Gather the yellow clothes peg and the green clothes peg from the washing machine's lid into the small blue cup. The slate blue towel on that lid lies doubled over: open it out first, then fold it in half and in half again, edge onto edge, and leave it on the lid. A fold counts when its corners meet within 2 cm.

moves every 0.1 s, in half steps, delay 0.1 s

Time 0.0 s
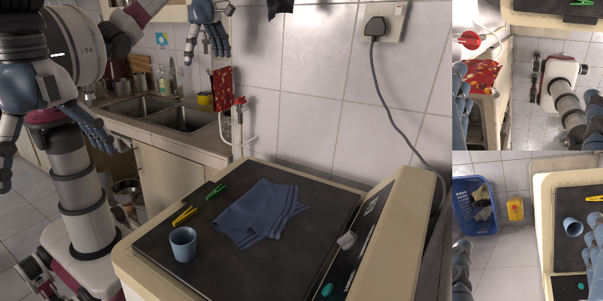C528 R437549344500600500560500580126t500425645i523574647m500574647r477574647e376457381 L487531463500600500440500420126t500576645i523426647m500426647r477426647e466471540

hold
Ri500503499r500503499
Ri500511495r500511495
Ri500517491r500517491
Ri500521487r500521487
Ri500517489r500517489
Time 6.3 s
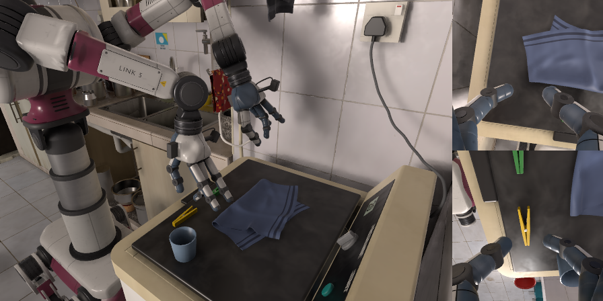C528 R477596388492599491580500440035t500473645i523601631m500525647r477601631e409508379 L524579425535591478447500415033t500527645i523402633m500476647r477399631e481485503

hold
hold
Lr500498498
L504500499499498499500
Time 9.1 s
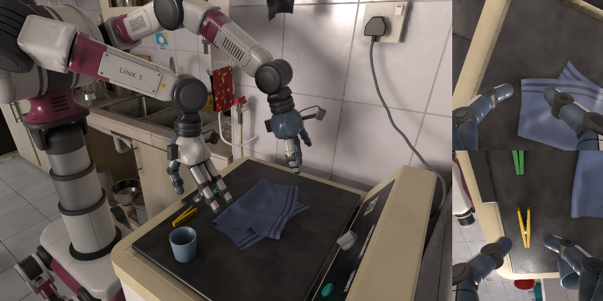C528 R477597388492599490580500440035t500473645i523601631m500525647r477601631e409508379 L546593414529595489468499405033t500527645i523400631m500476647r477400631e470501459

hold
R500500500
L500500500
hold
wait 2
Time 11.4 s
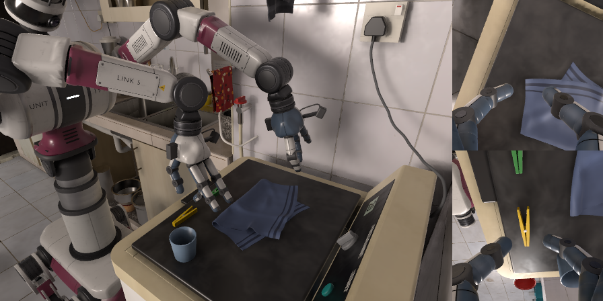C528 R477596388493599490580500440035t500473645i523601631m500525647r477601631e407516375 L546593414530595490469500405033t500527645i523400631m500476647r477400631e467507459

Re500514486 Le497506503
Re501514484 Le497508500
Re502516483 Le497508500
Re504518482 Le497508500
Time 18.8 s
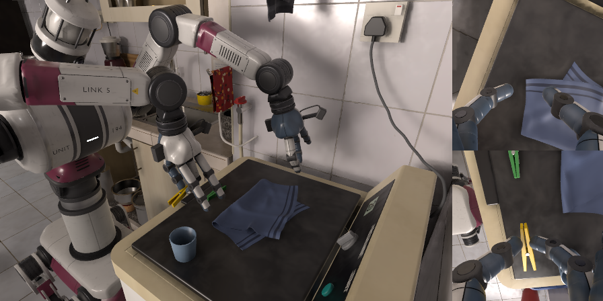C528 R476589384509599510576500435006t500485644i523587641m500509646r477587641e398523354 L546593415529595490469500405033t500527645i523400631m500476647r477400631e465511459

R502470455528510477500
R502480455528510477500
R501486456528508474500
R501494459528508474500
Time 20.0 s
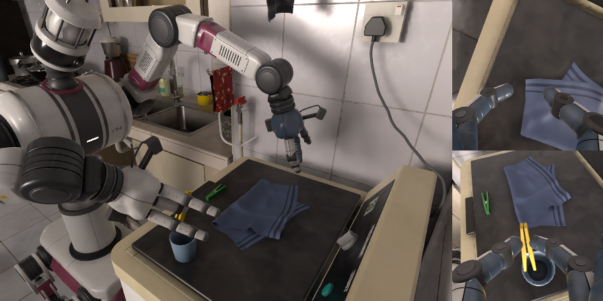C528 R478583360564558551563500422006t500485644i523587641m500509646r477587641e362551321 L546593415530595490469500405033t500527645i523400631m500476647r477400631e465511459

R501506482511504486500
R500504489508502491500
R501502496506502494500
hold
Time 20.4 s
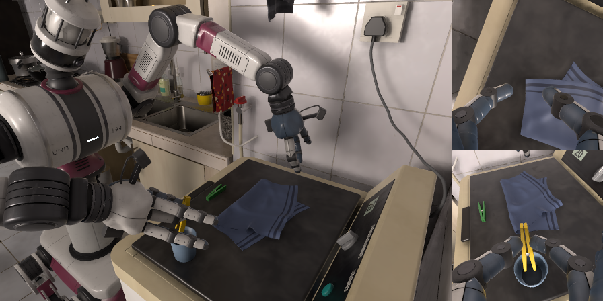C528 R478584357569549553561500421006t500485644i523587641m500509646r477587641e359555319 L546593415529595490469500405033t500527645i523400631m500476647r477400631e465511459

hold
R500500500
hold
R500502500
R500510500
R501518501
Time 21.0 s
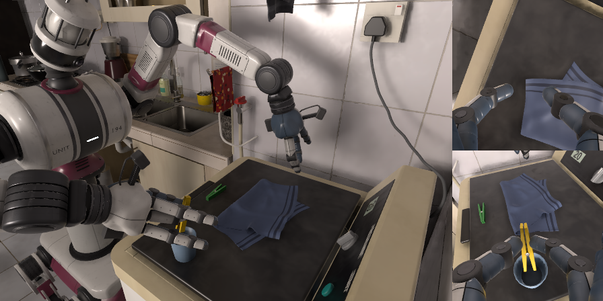C528 R478584357569549553561500421006t500485644i523587641m500509646r477587641e358556319 L546593415530595490469500405033t500527645i523400631m500476647r477400631e465511459

R501524501
R500530503
R499536501
R500536500
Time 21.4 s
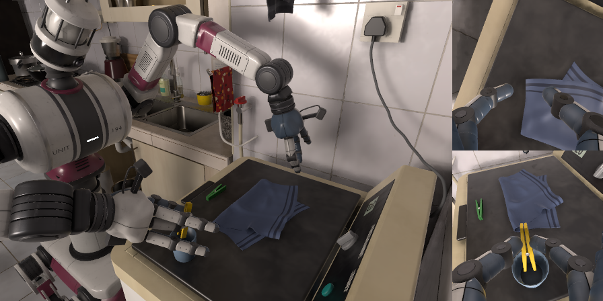C528 R478589358569549553561500421006t500485644i523587641m500509646r477587641e359558319 L546593415530595490469500405033t500527645i523400631m500476647r477400631e465511459

R501532499
R501524501
R500518500
R500512500
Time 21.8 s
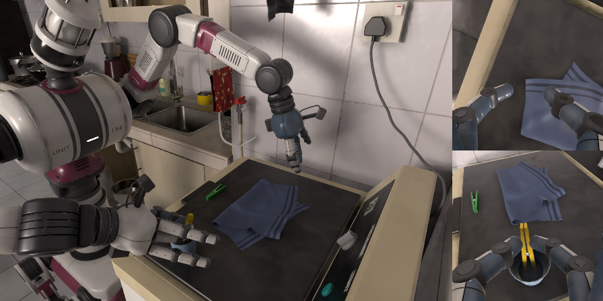C528 R478596358569549553561500421006t500485644i523587641m500509646r477587641e359561318 L546593415530595490469500405033t500527645i523400631m500476647r477400631e465511459

hold
hold
hold
Rt500504498m500493497
Rt500501500m500499500
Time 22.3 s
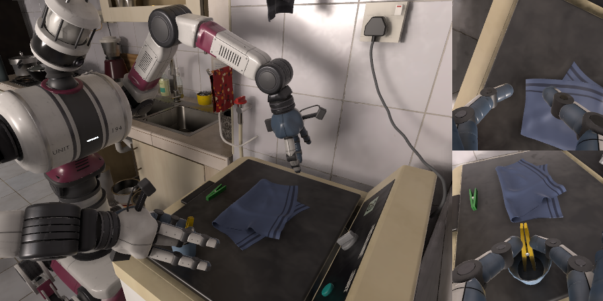C528 R478597358569549553561500421006t500485644i523587641m500509646r477587641e359562318 L546593415530595490469500405033t500527645i523400631m500476647r477400631e465511459

Rt500499500m500501500
Rt500497500m500502500
Rt500496500m500503500
Rt500493500i500503498m500508500r500503498
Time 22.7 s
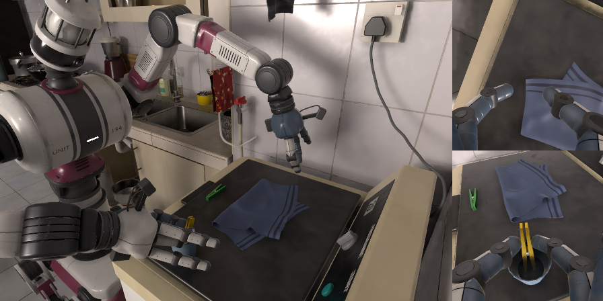C528 R478597358569549553561500421011t500483644i523587641m500512646r477587641e359562318 L546593415530595490469500405033t500527645i523400631m500476647r477400631e465511459

Rt500487500i500508494m500516500r500508494
Rt500490500i500508494m500512500r500508494
Rt500495500i500509493r500509493
Ri500509493r500509493
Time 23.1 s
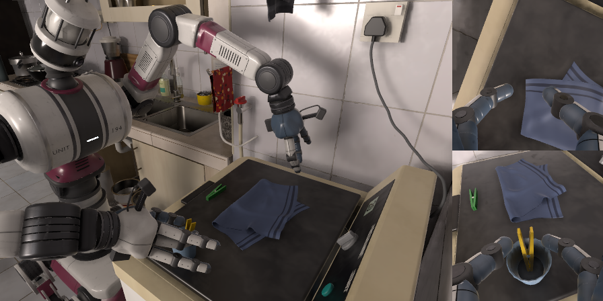C528 R478597358569549553561500421034t500473645i523594636m500525647r477594636e359562318 L546593415530595490469500405033t500527645i523400631m500476647r477400631e465511459

hold
Ri500504496r500504496
hold
Ri500501499r500501499
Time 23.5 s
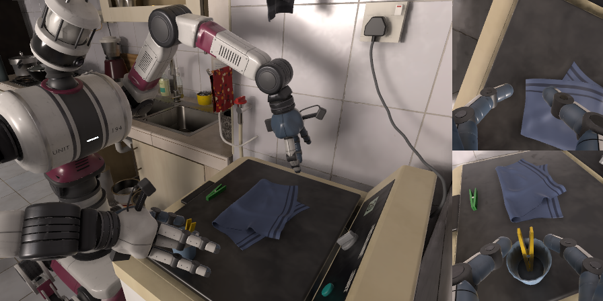C528 R478597358569549553561500421036t500472645i523601631m500526647r477601631e359562318 L546593415530595490469500405033t500527645i523400631m500476647r477400631e465511459

Re501512499
Ri500503498r500503498e500526497
Ri500504497r500504497e499538496
Ri500502498r500502498e500542497
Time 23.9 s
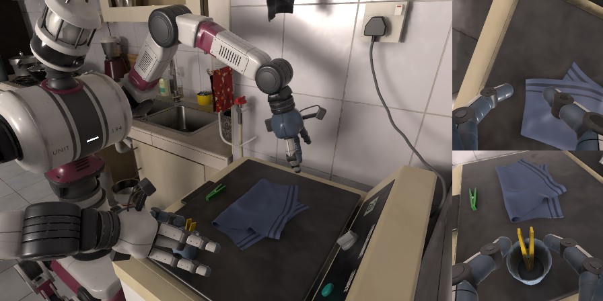C528 R478597358569549553561500421036t500472645i523602630m500526647r477602630e359566318 L546593415530595490469500405033t500527645i523400631m500476647r477400631e465511459

R500500500e501546499
R500498500i500501499r500501499e503542500
R500484500e503522500
R501464501e504494501
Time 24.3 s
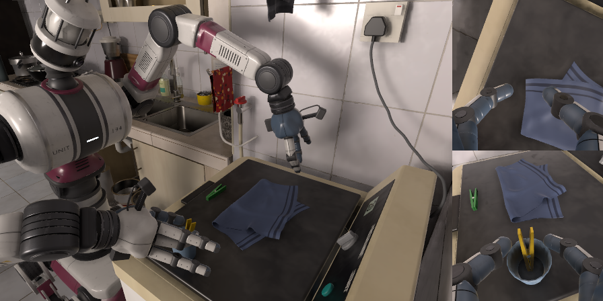C528 R478597358569549553561500421036t500472645i523601631m500526647r477601631e359573317 L546593415530595490469500405033t500527645i523400631m500476647r477400631e465511459

R503444511496498504500e514468503
R505434524492496511500
R512444542485492519500
R517458558479490524500
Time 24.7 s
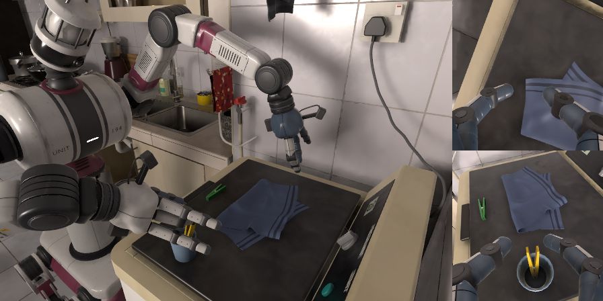C528 R479585361565554553562501422036t500472645i523601630m500526647r477601630e362568318 L546593415530595490469500405033t500527645i523400631m500476647r477400631e465511459

R518476568475490529500
R518490570474490527500e580438541
R520500569474490527500e582446548
R518508568474490527500e582450556
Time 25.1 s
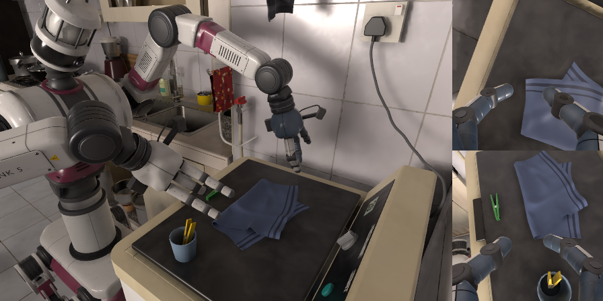C528 R483582375549574546568501427036t500472645i523601630m500526647r477601630e377553324 L546593415530595490469500405033t500527645i523400631m500476647r477400631e465511459

R518508570472490526500e578450564
R518510570471490525500e581454572
R520512569471490525500e581460580
R521516567471490525500e578466589
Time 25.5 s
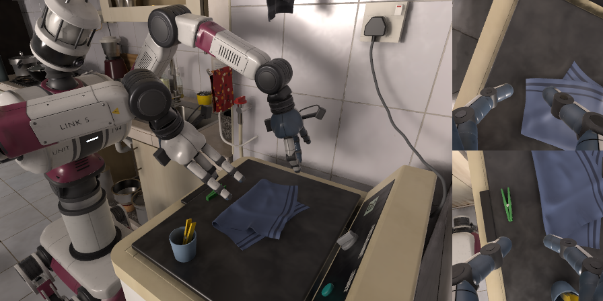C528 R486584389529590532573500432036t500472645i523601630m500526647r477601630e395543337 L546593415530595490469500405033t500527645i523400631m500476647r477400631e465511459

R520520569471490525500e575476598
R518528568471492525500e573486603
R518540562471492522500e567496603
R521552556472494520500e561512601
